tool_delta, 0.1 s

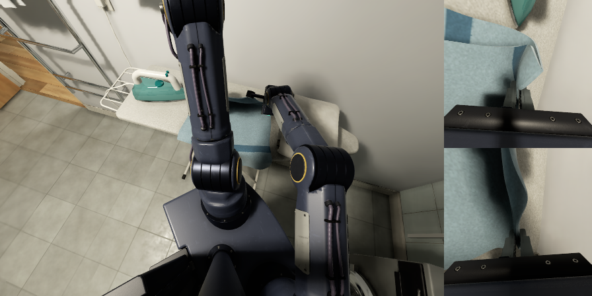R 195 639 540, 4 82 58, 14 -58 81, 7. L -36 641 581, 4 82 57, 14 -57 81, 6. Camera 1584, 0 90 44, 100 0 0

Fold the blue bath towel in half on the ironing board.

R500500500500500500499 L500500500499500499497
